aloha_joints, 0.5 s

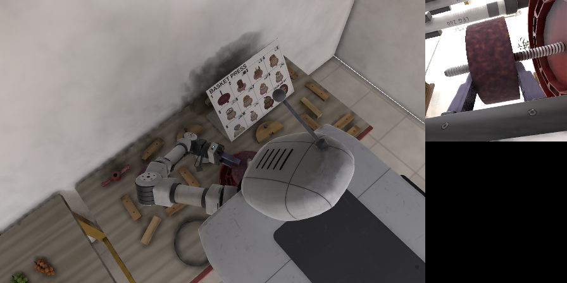R joints -44 85 128 101 18 91 -144, 469 -104 883, -92 -40 -3, 2 1 -100, 54. Torso joints 684. Base. Camera 71 218 2147, 38 -22 -90, -62 -78 -8
[-0.762, 1.475, 2.237, 1.759, 0.310, 1.596, -2.511, 0.49, 0.684, 0.000, 0.000, 0.000]

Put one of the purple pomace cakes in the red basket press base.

[-0.728, 1.392, 2.285, 1.658, 0.360, 1.603, -2.461, 0.40, 0.685, 0.000, 0.000, 0.000]
